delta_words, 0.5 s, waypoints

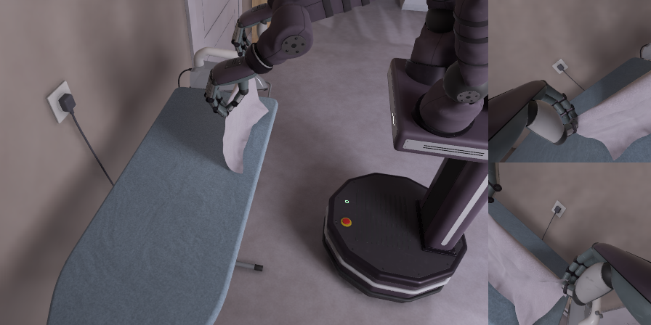R 10 526 957, -13 99 1, -99 -13 7, 0, tips 15 42 138, 20 54 141, 4 49 140, -12 45 136, -27 47 121. L -44 523 712, -13 99 3, 97 14 -21, 0, tips 15 -39 138, 21 -51 140, 4 -48 140, -12 -44 136, -27 -47 121. Camera 1622, -1 71 71, 100 1 0

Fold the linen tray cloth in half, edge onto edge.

R left 37 down 36 away 9 tipaway 0t503526487i499478490m501492496r500500500l500500500 L left 37 down 36 away 8 tipaway 0t503472487i497519491m500508496r500500500l500500500
